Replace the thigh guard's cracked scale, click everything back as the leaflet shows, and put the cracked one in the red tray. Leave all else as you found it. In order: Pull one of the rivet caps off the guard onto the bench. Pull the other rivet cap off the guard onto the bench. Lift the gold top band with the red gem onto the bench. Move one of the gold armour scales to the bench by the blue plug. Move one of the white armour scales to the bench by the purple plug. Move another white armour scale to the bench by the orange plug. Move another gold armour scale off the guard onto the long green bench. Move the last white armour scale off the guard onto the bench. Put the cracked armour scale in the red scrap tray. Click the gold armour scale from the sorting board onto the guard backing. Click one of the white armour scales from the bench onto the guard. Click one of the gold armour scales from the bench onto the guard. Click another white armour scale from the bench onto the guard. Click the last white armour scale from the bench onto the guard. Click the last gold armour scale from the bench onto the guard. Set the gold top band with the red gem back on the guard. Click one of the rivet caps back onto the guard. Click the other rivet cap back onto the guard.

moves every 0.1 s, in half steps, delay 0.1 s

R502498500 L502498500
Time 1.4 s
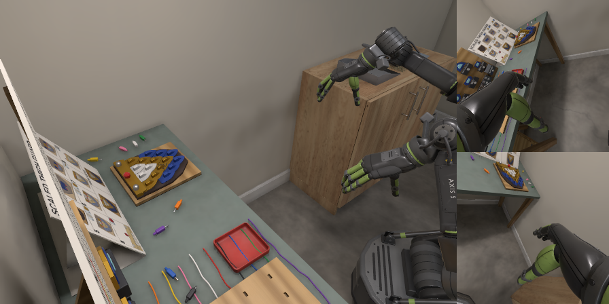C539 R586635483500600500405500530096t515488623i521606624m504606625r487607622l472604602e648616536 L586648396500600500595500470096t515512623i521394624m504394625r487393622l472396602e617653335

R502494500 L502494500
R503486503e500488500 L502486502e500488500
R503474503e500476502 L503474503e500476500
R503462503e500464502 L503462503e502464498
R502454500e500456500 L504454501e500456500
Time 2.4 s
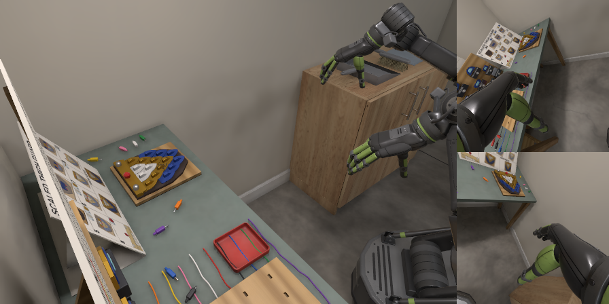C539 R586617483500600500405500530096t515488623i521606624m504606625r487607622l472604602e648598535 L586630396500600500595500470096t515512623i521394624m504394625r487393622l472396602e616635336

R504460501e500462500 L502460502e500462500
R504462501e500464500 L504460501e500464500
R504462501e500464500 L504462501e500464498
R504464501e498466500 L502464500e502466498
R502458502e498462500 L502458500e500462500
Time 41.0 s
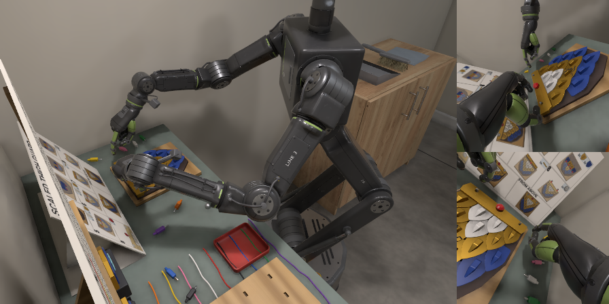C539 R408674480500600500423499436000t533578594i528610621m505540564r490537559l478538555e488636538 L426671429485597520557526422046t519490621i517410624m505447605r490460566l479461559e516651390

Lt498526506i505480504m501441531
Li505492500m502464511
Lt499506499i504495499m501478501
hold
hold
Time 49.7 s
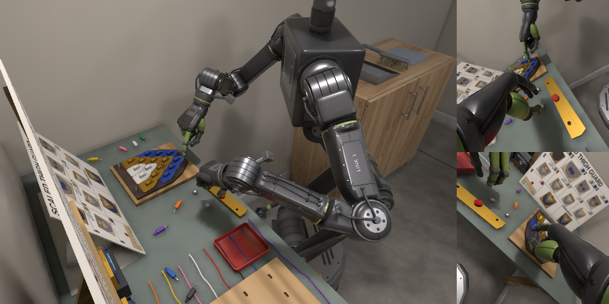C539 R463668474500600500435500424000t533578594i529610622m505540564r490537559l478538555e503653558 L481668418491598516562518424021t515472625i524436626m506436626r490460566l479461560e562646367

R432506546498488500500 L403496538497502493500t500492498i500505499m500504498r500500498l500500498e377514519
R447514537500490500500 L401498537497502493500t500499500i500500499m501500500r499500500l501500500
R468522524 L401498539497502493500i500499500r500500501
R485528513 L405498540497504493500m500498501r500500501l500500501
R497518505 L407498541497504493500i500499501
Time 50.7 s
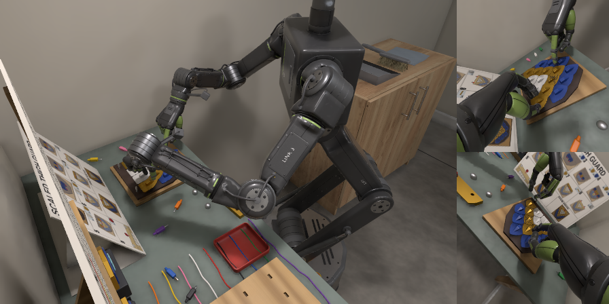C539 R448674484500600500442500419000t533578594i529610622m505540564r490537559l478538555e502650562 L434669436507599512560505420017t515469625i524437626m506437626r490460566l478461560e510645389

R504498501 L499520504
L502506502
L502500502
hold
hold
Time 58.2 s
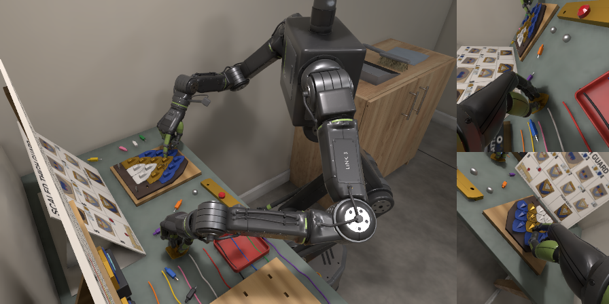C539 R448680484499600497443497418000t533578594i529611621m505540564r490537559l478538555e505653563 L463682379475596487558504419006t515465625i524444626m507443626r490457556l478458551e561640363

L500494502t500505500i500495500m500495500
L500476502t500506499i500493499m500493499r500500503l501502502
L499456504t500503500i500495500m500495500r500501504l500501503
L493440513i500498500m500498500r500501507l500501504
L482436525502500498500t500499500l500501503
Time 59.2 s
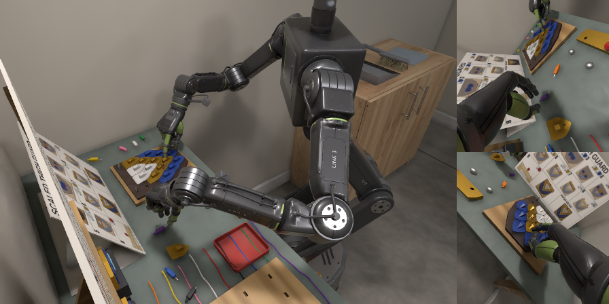C539 R447680484499600497443497418000t533578594i529610621m505540564r490537559l478538555e505653563 L453668396483598493559504419018t515470624i524437625m507436625r490460565l479461559e541639365

L448496587510500490500l500500501
L449496591508500490500
L451494591508500490500
L452494588508500490500
L453496584509500488500
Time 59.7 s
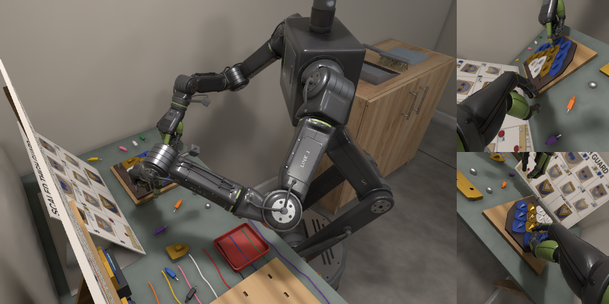C539 R447680484499600497443497418000t533578594i529610621m505540564r490537559l478538555e505653563 L439668421495600502559505420018t515469624i524437625m507436625r490460566l479461560e519644379

L453498582509500488500
L455498580508500490500
L461502573508498492500
L468508560508500494500
Ri499494502 L481520537505500497500
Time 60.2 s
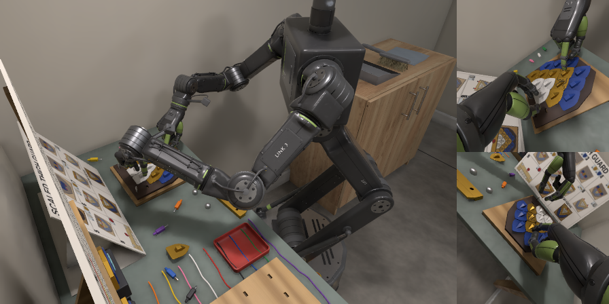C539 R447680484499600497443497418000t533578594i529610621m505540564r490537559l478538555e505653563 L427669444506599510560504420018t515469624i524437625m507436625r490460566l479461560e503643395

L492526517
Ri498494502 L499520504
hold
L502500500
hold
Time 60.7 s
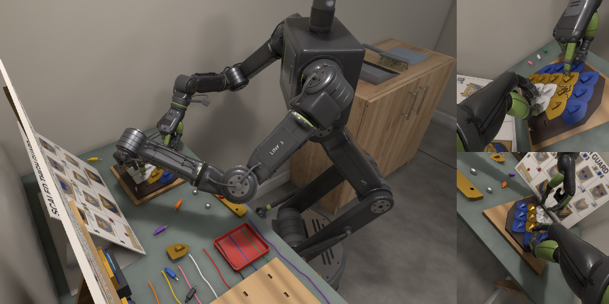C539 R447680484499600497443497418000t533578594i529610621m505540564r490537559l478538555e505653563 L425673446506599511560505420018t515469624i524437625m507436625r490460566l479461560e503644397

hold
L502510500
L502522500
Ri499493503 L502524500
L500520500
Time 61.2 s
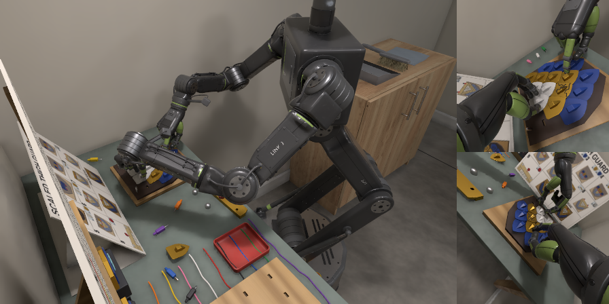C539 R447680484499600497443497418000t533578594i529610621m505540564r490537559l478538555e505653563 L426677446506599511560505420018t515469624i524437625m507436625r490460566l479461560e504646398

L502512500
L502504500
L502504500500500498500t500496500i500505500m500505500
hold
L502504502t500496500i500506500m500506500
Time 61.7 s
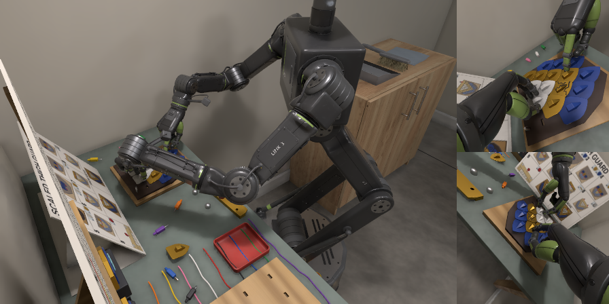C539 R447680484499600497443497418000t533578594i529610621m505540564r490537559l478538555e505653563 L426678445507599511560505420013t515468625i524440626m507440626r490460566l479461560e504646398

Lt500495500i499506500m500506500
L502506502t500494500i499506500m500501500
L502508502t500493499i499500499
L504512501t500492499i500499499
L504510501t500491499
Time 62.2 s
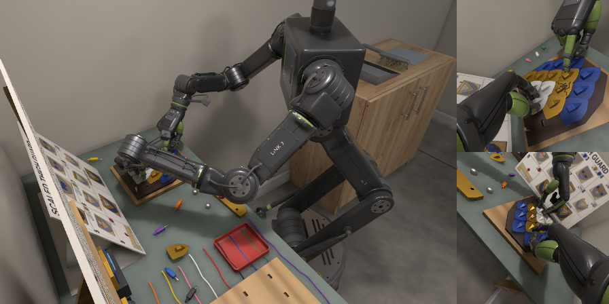C539 R448680484499600497443497418000t533578594i528610621m505540564r490537559l478538555e505653563 L425678446507599511560505420010t515467625i524443626m507441626r490460566l479461560e504646398

L502506500
Ri500493502 Lt500492499m500502499
L502506502t501490497i499504499m499506498r500500499l500500499
Ri500493502 Lt501483493i498507497m499509496r500500497l501500497
Lt502479491i498510496m499510495
Li498509497r500500497
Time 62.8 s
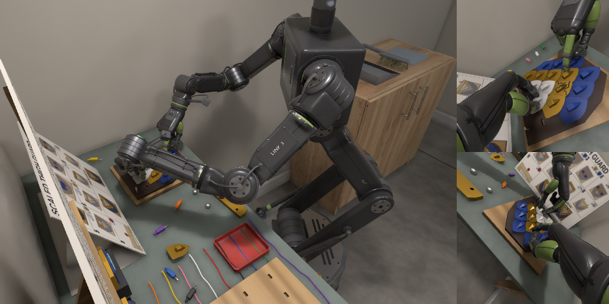C539 R447680484499600497443497418000t533578594i529610621m505540564r490537559l478538555e505653563 L426678446507599511560505420005t515463625i524443625m506442625r490460563l479461557e504646398

L502500500m499510496r500500497l501499497
L502496500
L502492502r500500497
Ri499492502 L502482502r500500497l500500498
L502464502
L505450495500500502500t502480493i499509497r500499497l500500498
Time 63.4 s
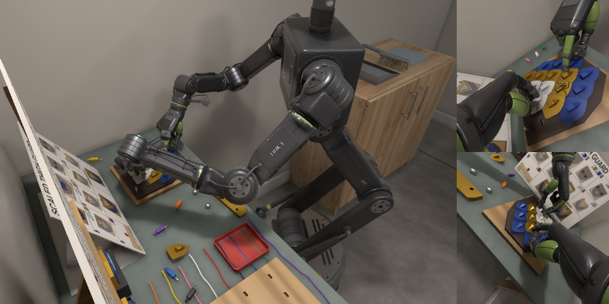C539 R447680484499600497443497418000t533578594i529610621m505540564r490537559l478538555e505653563 L426676446507599511560505420005t515463625i523443625m506442626r490460559l479460554e503645398

Ri498491503 L520452466494500507500
Ri499493503 L534462432492500510500
L546480412491500514500r500499499l500499499
Ri498491504 L552494405488500516500
Ri499492503 L552500405489500514500
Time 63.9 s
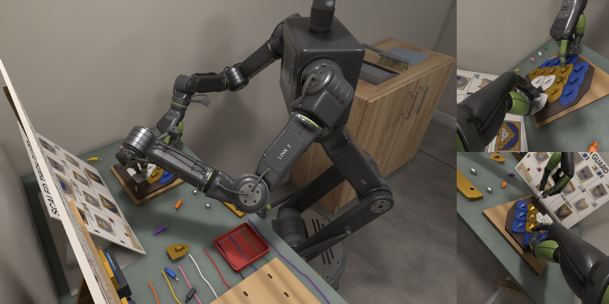C539 R447680484499600497443497418000t533578594i529610621m505540564r490537559l478538555e505653563 L433667430497600505560505420005t515462625i524443626m506442626r490459557l479460552e515644383

Ri499492503 L549500409489500514500r499499499l500499499
L549498409488500516500
L550498407488500516500
L550500407489500514500
L548506412489500514500
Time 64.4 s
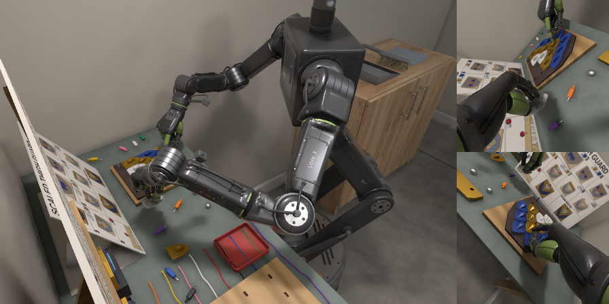C539 R447680484499600497443496418000t533578594i529609622m505540564r490537559l478538555e505653563 L446667404482598494559506420005t515462625i524443626m506442626r490458556l478458551e538639366

L538522433489500512500e569486475
L525538454492500508500
L512548474
Ri500493502 L507550487
L503546495498500500500
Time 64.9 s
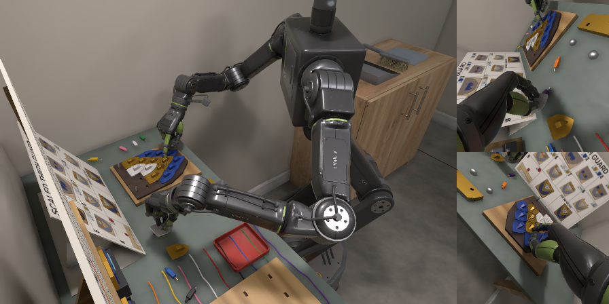C539 R447680484499600497443497418000t533578594i528610622m505540564r490537559l478538555e505653563 L453676389474596488559505419005t515462625i524443626m506442626r490458556l478458551e550639363

L502540498
L500524500
L500508500t501481493i498510496m500510495r500499500
L502502502t501483494i498509497m500509496
Lt501481493i497510496m500510495
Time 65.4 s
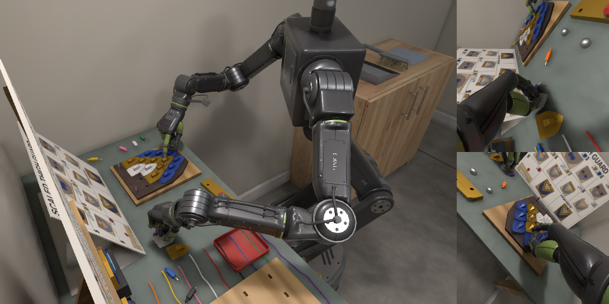C539 R447680484499600497443497418000t533578594i529610621m505540564r490537559l478538555e505653563 L454683388474596487559505419005t515462625i524444625m506442626r490457556l478458551e551641364

hold
hold
Lt501490497i499505498m500505498
L502500502t501500500i501500500m500500501
L502498502t500502500i501498500m500498500
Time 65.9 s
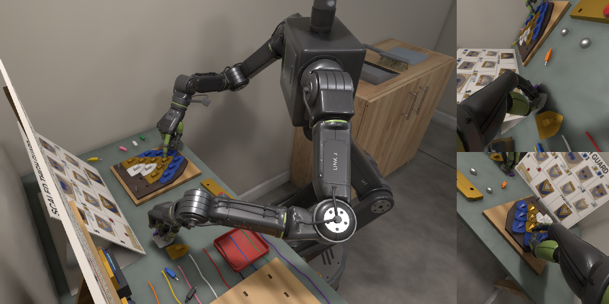C539 R447680484499600497443497418000t533578594i529610621m505540564r490537559l478538555e505653563 L454683388474596487559505419005t515463625i523443625m506442626r490457556l478458551e551641364

L500494502t500504500i501496500m500496500
L500474502t500507499i500493500m500493499r500501502l500501501
L499452506r500500504l501503503
L491438521502500498500t500503499i499497500m500498499r500501505l501502505
L479438540505500495500r500501503
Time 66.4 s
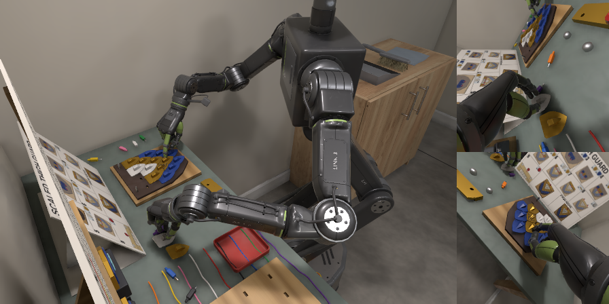C539 R447680484499600497443497418000t533578594i529610621m505540564r490537559l478538555e505653563 L453676389475596487559504419020t515470624i524436625m506435626r490458559l478460553e549639363

L465458566506500491500i500501500m500502500r500503504l500500502
L454482586509500488500r500502503l500500502
L448494595511500486500r500502503
L446496596511500486500r500500502
L446496596509500486500r500500502l500500502
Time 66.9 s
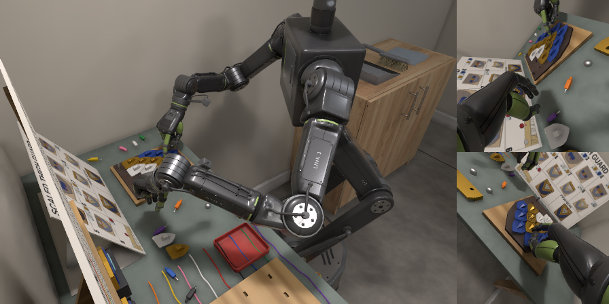C539 R447680484499600497443497418000t533578594i529610621m505540564r490537559l478538555e505653563 L442669410485599495559505419018t515470624i524437625m506437625r490461564l478461557e527643373

L448496597509500488500
Ri499494503 L449496597511500488500
L449496599511500488500l501500501
L449496597509500488500
L450496593509500488500
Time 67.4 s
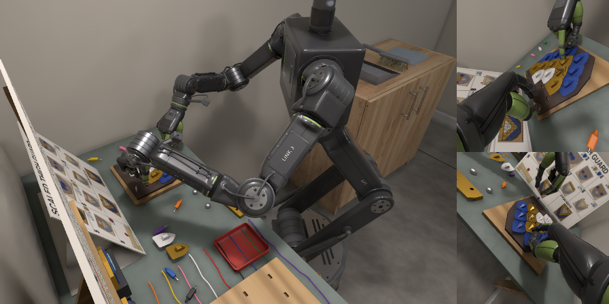C539 R447680484499600497443497418000t533578594i529610622m505540564r490537559l478538555e505653563 L428669437498600504559505420018t515470624i524437625m506437625r490460566l479461559e506643392

Ri499493502 L454498584510500490500
L462502569508500492500
L478516542505500495500
Ri499494502 L492528519
L501524506
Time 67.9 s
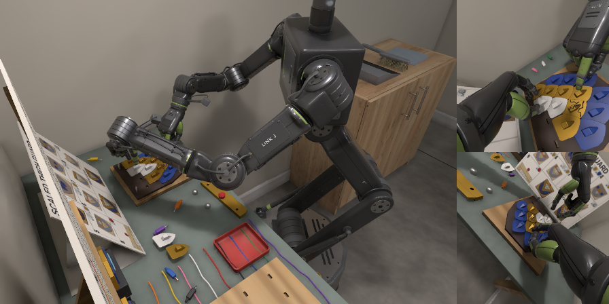C539 R447680484499600497443496418000t533578594i529610621m505540564r490537559l478538555e505653563 L418671455507599511560505420018t515470624i524437625m506437625r490460566l479461559e496641406

L502508500
hold
Ri499493502 L502500498
hold
L502498500
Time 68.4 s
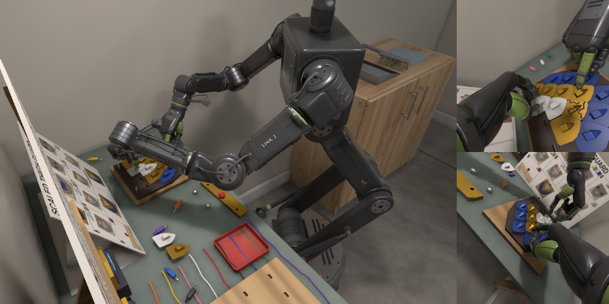C539 R447680484499600497443497418000t533578594i529610621m505540564r490537559l478538555e505653563 L419674455507599511560505420018t515470624i524437625m506437625r490460566l479461559e497641406

hold
hold
L502506500500498500500
L502516500
L502522502
L502520502
